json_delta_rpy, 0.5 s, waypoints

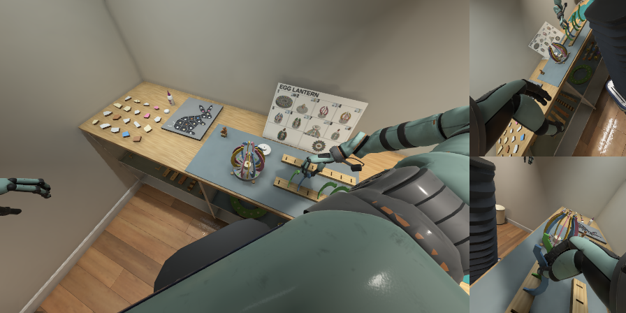R 205 -427 148, -24 35 -90, 77 64 4, 2, tips 13 32 105, 18 46 106, 3 47 105. L 382 365 335, 0 -2 -100, -34 94 -2, 46, tips 12 -10 104, 18 -69 106, 3 -69 106. Base. Head -25 55. Camera 57 -31 710, 52 -24 -82, -42 -91 0

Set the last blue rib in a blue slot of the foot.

{"right": {"position": {"x": 6.5, "y": 9.2, "z": 178.5}, "rotation": {"roll": -0.1, "pitch": -0.2, "yaw": 27.2}, "grip": 0.00, "thumb": {"thumb_x": 0.1, "thumb_y": 3.6, "thumb_z": -1.2}, "index": {"index_x": -0.1, "index_y": -2.0, "index_z": -0.6}, "middle": {"middle_x": 0.1, "middle_y": -1.0, "middle_z": -0.1}}, "left": {"position": {"x": -0.2, "y": 0.6, "z": -0.1}, "rotation": {"roll": -0.1, "pitch": 0.0, "yaw": 0.0}, "thumb": {"thumb_x": 0.2, "thumb_y": 0.5, "thumb_z": 0.0}, "index": {"index_x": 0.0, "index_y": -0.2, "index_z": 0.0}, "middle": {"middle_x": 0.0, "middle_y": -0.1, "middle_z": 0.0}}}
